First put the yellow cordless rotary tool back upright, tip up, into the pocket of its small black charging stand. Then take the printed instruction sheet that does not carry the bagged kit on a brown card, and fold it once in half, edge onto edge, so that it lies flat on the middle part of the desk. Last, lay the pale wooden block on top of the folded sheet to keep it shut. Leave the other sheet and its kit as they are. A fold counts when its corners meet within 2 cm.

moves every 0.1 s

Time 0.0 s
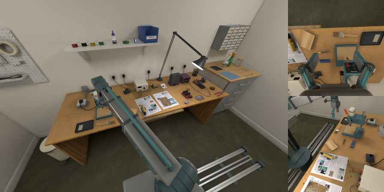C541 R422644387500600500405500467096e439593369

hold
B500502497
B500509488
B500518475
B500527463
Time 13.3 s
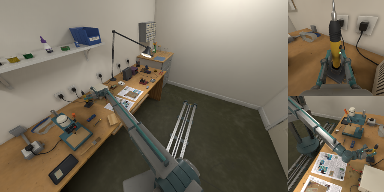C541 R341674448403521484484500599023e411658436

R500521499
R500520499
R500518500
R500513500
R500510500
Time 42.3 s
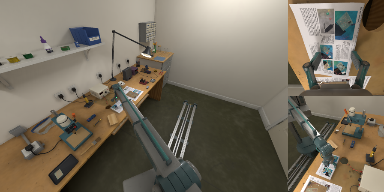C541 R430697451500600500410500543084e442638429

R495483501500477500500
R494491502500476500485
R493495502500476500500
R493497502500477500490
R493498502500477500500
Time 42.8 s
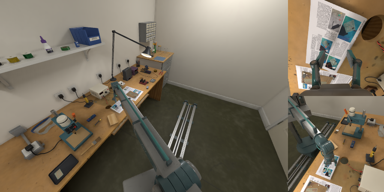C541 R427692452500600500401500511059e440634430

R493498502500476500490
R492498502500476500500
R492498502500476500490
R493499502500477500500
R493499502500477500491
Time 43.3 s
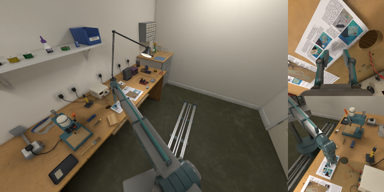C541 R424691453500600500403500476042e437633431

R493498502500476500500
R492498502500476500490
R492498501500476500500
R492498501500476500490
R493498501500476500500
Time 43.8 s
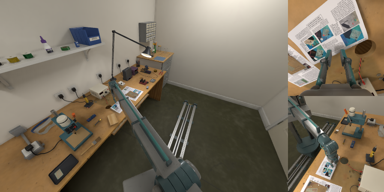C541 R421690453500600500417500444022e434632432

R493499502500477500493
R494503502500477500500
R494509502500477500500
R496518501500479500500
R498524500500483500500
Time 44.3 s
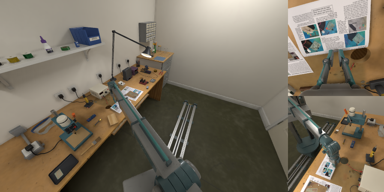C541 R419692454500600500438500422015e432634433

R499522500500489500500
R500516500500494500507
R500509500
R500506500500500500524
R500507500
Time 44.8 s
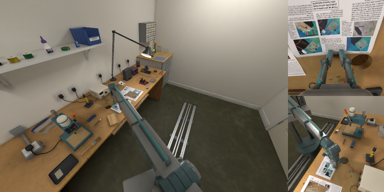C541 R418698454500600500449500414027e431640433

R500508500500500500526
R500508500
R500508501500500500524
R500507501
R500507501500501500522
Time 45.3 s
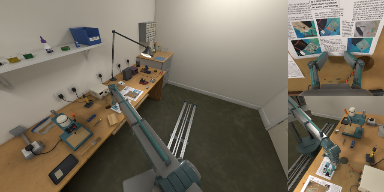C541 R418700454500600500449500414067e431641433

R500506500
R500506500500501500515
hold
R500503500
hold
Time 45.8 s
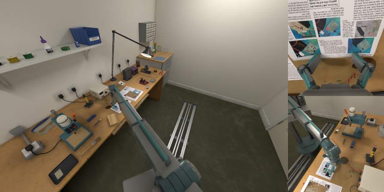C541 R418702454500600500448500414094e431643433

hold
hold
hold
hold
R501496498
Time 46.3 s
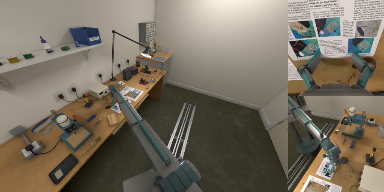C541 R418702454500600500448500414095e431643433

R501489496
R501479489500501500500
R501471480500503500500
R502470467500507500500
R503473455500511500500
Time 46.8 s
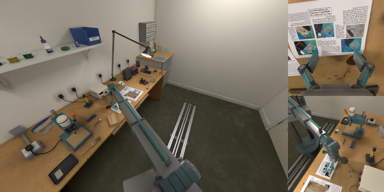C541 R419694448500600500445500416096e432636427

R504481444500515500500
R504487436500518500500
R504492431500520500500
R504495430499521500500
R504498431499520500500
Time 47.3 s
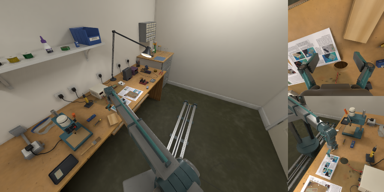C541 R420688425500600501428500430096e435630401

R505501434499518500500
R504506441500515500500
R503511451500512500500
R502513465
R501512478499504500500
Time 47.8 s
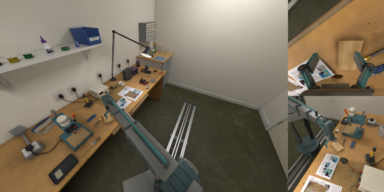C541 R422691399500600501413500450096e438633379

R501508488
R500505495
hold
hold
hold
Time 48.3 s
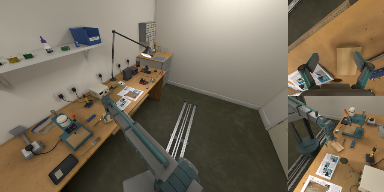C541 R422693396500600500413500451096e438634377

R486500503
R472500506
R463502508
R466504508
R477508505
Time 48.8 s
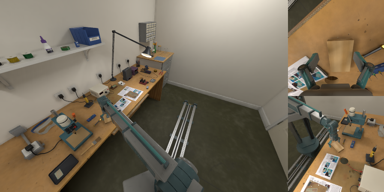C541 R413693397500600500413500451096e429635379

R489512503
R497514501
R500514500
R500510500
hold
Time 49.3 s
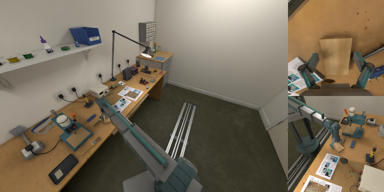C541 R409699398500600500413500451096e426639380

hold
R500500500500501500462
hold
hold
hold
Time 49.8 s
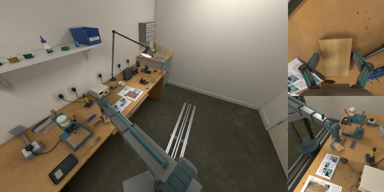C541 R409699398500600500412500452090e426640380

hold
hold
hold
hold
hold
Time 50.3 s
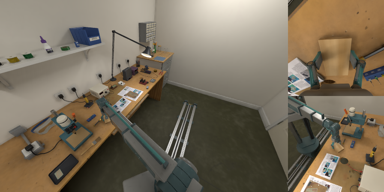C541 R409699398500600500412500452074e426640380

hold
R501495501
R501488503500502500500
R503480507500504500500
R505475512500508500500
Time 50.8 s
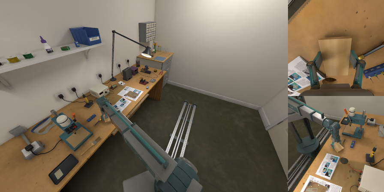C541 R410696399500600500412500453074e426637381

R509474518500512500500
R511478523500515500500
R513485528500518500500
R514493531500521500500
R516498534501522500500
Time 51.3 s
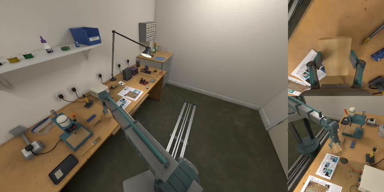C541 R414688409500600499403500474074e430630390

R516500534501522500500
R516500534501522500500
R515499534500523500500
R516500534500523500500
R516500534500523500500
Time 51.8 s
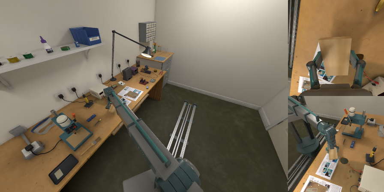C541 R420688422500600500400500503074e435630403

R516500534500522500500
R516500534501522500500
R515501534501522500500
R515503533500521499500
R514506530500518500500
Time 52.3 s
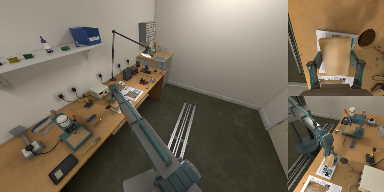C541 R427688438500600500408500538074e440631416

R513509526500514500500
R509511520500509500500
R506510513500505500500
R503507508
hold
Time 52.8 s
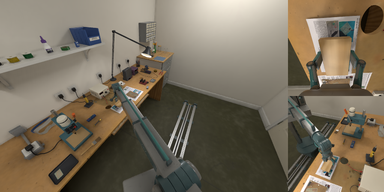C541 R431692445500600500414500550074e443634424

hold
R500500500
hold
hold
R500504500
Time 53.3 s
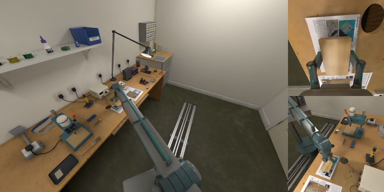C541 R431692446500600500414500551074e444634424

R500508500
R500513500
R500516500
R500515500
R500511500
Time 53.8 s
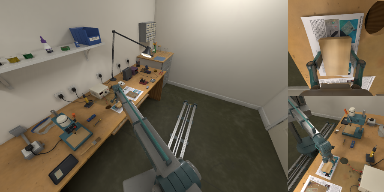C541 R431698446500600500414500551074e444639424

hold
hold
hold
hold
R500501500500500500522
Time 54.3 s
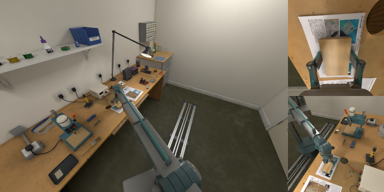C541 R431699446500600500414500551074e443640424

hold
hold
hold
hold
hold
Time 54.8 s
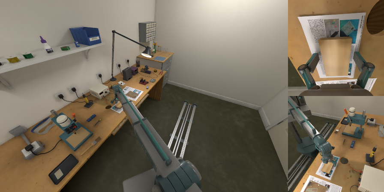C541 R431699446500600500414500551096e444640424

R500499500
R500495500
R500488500
R501477499
R504467498
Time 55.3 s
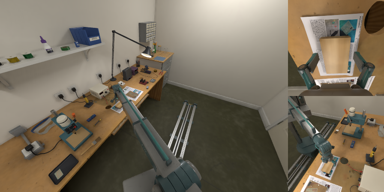C541 R431697446500600500414500551096e444637424

R509458495
R513453492
R519450488
R523451486
R524456486
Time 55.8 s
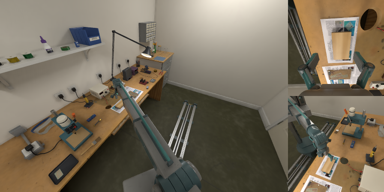C541 R436678443500600500414500551096e449620420

R522462487
R517471491
R512480493
R506488496
hold
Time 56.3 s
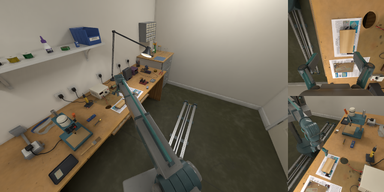C541 R444664438499600500414500551096e456610416

hold
hold
hold
hold
hold
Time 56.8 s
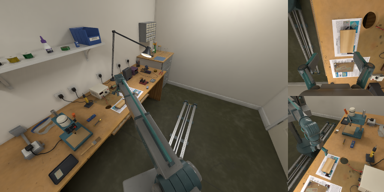C541 R444664438500600500414500551096e456609416

hold
hold
hold
hold
hold
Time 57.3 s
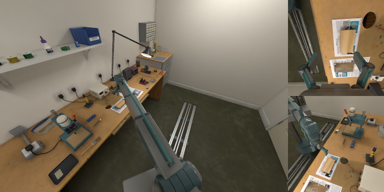C541 R444664438500600500414500551096e456609416

hold
hold
hold
hold
hold
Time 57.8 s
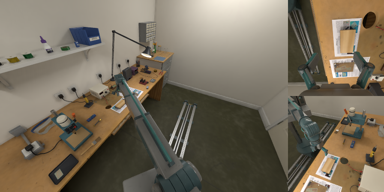C541 R444664438500600500414500551096e456609416

done
